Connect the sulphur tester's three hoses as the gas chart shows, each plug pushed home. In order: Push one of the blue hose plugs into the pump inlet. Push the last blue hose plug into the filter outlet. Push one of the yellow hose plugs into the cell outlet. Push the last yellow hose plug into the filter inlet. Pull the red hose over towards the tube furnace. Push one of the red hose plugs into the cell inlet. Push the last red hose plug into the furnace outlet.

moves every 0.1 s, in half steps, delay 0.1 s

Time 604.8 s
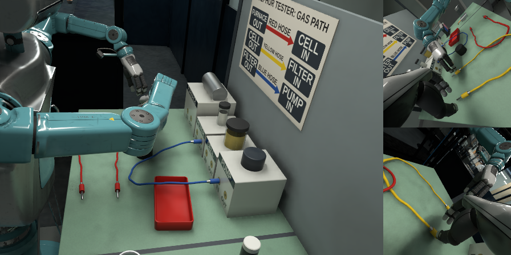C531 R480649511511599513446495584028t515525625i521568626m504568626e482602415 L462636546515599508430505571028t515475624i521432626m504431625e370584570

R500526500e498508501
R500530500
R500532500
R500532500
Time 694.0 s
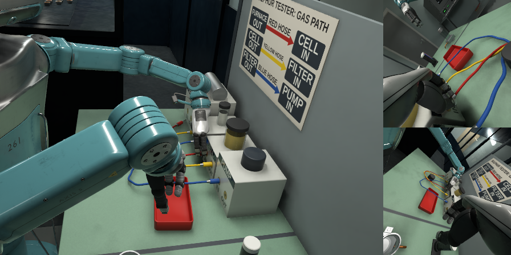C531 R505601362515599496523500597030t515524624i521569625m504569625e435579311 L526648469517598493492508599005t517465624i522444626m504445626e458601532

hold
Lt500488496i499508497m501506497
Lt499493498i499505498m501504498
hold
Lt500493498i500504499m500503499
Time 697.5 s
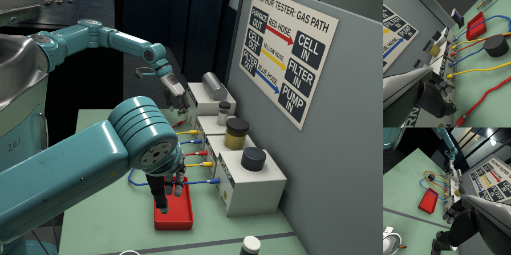C531 R505601362515599496523500597030t515524624i521569625m504569625e435579311 L504642523514599509421506561026t515474625i521432626m504433625e413590563

L504528537501490502500
L503518524502494499500
hold
hold
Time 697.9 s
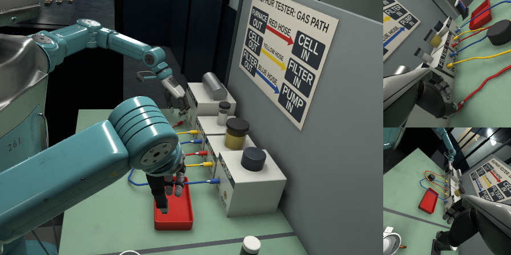C531 R505601362515599496523500597030t515524624i521569625m504569625e435579311 L504646529513599510418505557026t515474625i521432626m504433625e412590563

hold
L501506502500502500500
L502516503500506500500
L505524504500508500500
L506528506500508500500
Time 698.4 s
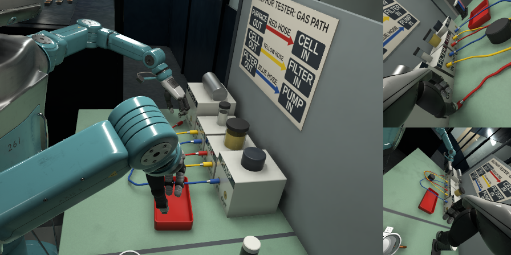C531 R505601362515599496523500597030t515524624i521569625m504569625e435579311 L504648529514599510420505559026t515474625i521432626m504433625e413590563

L504532507500506500500
L504532502500504500500
L503532501
L503530501
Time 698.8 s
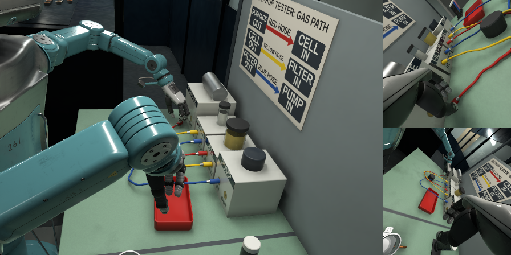C531 R505601362515599496523500597030t515524624i521569625m504569625e435579311 L505655530514599509422505562026t515474625i521432626m504433625e415592563

L501526502
L500520500
L500512500
hold
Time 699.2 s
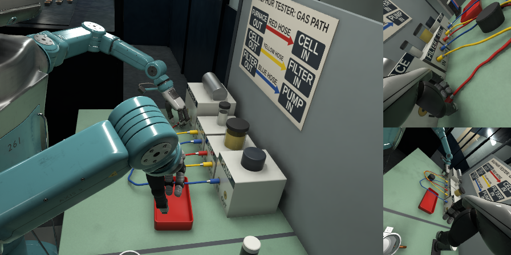C531 R505601362515599496523500597030t515524624i521569625m504569625e435579311 L506659530514599509422505562027t515474625i521432626m504433625e416593562

Lt500499500
hold
hold
L501506502
hold
L503506501
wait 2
L501506502
hold
Lt500494500i500506500m500505500
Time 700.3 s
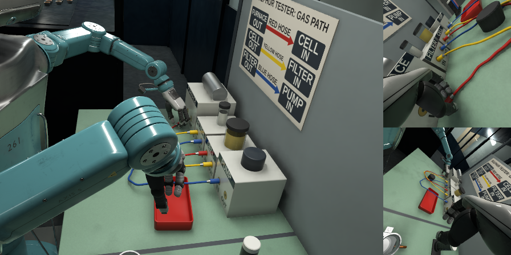C531 R504601361515599496523500597030t515524624i521569625m504569625e435579311 L506659530514599510422505562026t515474625i521432626m504433625e416593562

hold
Li500506500m500505500
Lt500494500i500506500m500505500
Lt500494500i500506500m500505500
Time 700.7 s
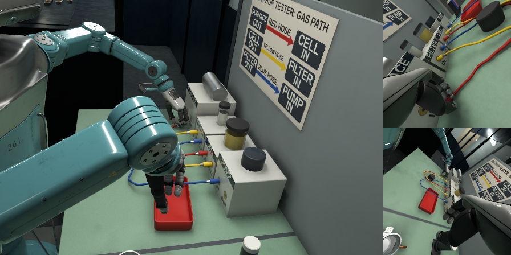C531 R504601362515599496523500597030t515524624i521569625m504569625e435579311 L506659531514599510422505562015t515470625i521440626m504439625e416593562

Lt500494500i500506500m500505500
Lt501493500i500507500m500505500
Lt501495498i500503499m500501499
Lt501490496i499505497m500501498
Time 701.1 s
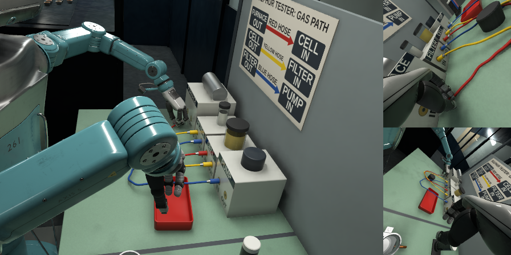C531 R504601361515599496523500597030t515524624i521569625m504569625e435579311 L506659530514599510422505562009t514468626i522444627m504443626e416593562

Lt502485495i499507496m500502498
Lm500503499
Li499508497m500504499
hold
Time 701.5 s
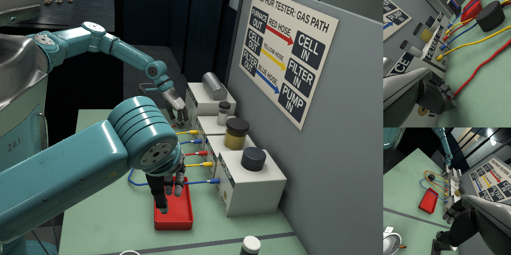C531 R504601362515599496523500597030t515524624i521569625m504569625e435579311 L506660531514599510422505562008t514466624i521444625m504442625e416593562

hold
L495490496498506501500
L489478490498510501500
L488472488500514500500t502488496i500507497
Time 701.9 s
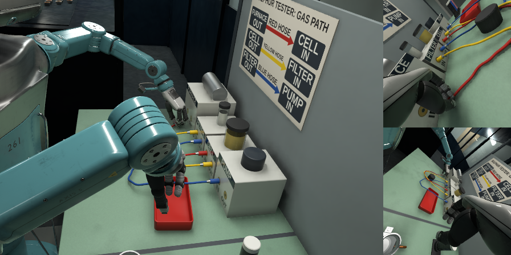C531 R505601362515599496523500597030t515524624i521569625m504569625e435579311 L505658530514599508424505565008t514466625i521444625m504442625e415592563

L488476488500516500500t502490497i500506498m500503499
L489482490500520500500
L491484489500524500500
L492488491500526500500
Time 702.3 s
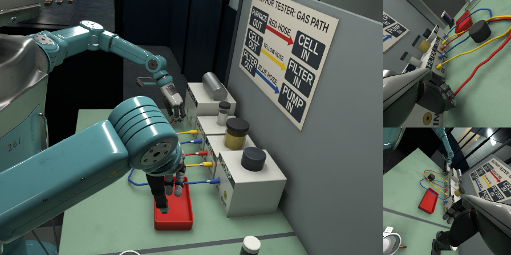C531 R505601362515599496523500597030t515524624i521569625m504569625e435579311 L503653527515599507434505575008t514466624i521443626m504441626e414592563

L494490490500528500500
L497490490500528500500
L497490490500530500500
L498492489498528501500
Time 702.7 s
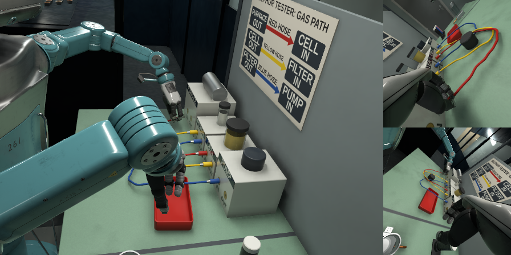C531 R505601362515599496523500597030t515524624i521569625m504569625e435579311 L502651525517599504451505587008t514466624i521443626m504441626e416592562

L499494491498528501500
L500494493500526500500e520498495
L500494493500524500500
L500494493500522500500
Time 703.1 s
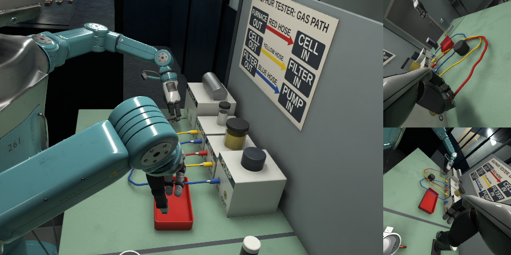C531 R505601362515599496523500597030t515524624i521569625m504569625e436579311 L502650523517599500469506595008t515466624i521443626m504441626e420592561

L500498493501520502500
L501498495501518502500
L502498496500514500500
L501500497500508500500
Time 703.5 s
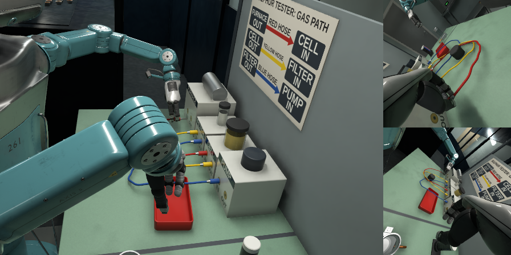C531 R505601362515599496523500597030t515524624i521569625m504569625e436579311 L502649522517599498481505598008t515466624i521443626m504442626e424593560

hold
hold
L505500501500502500500
L512498504501502497500
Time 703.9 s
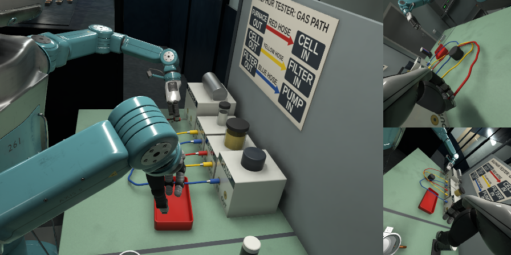C531 R505601362515599496523500597030t515524624i521569625m504569625e436579311 L502649522516599498483505598008t515466624i521443626m504442626e425593559

L516498507501502497500
L513498506501502497500
hold
L503500501
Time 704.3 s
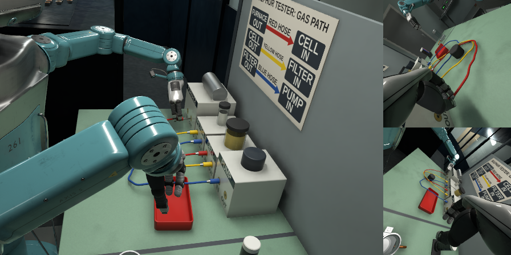C531 R505601362515599496523500597030t515524624i521569625m504569625e436579311 L505649523518598498484505599008t515466624i521443626m504442626e426593559

hold
hold
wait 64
L504500502
L509500504
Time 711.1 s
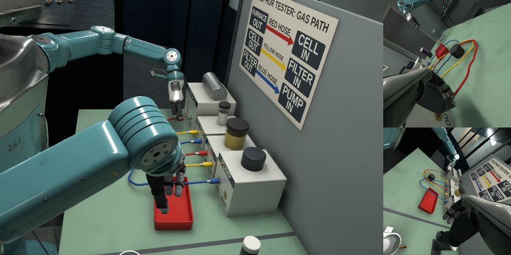C531 R505601362515599496523500597030t515524624i521569625m504569625e436579311 L505649523518598498484505599008t515466624i521443626m504442626e427594559

L512500504
L514500503
L511500503
L511498503
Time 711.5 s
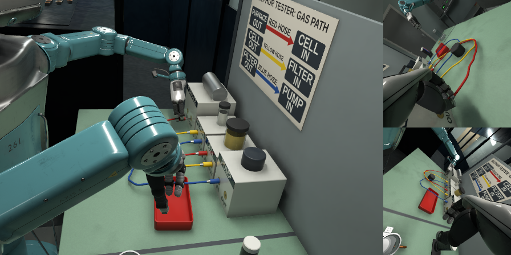C531 R505601362515599496523500597030t515524624i521569625m504569625e436579311 L507649524518598498484505599008t515466624i521443626m504442626e429594558

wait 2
Lt501489497i499508497m500504498
Lt501488496i499509497
Lt501487496i499510497
L504500502t501483495i499512496m501506498
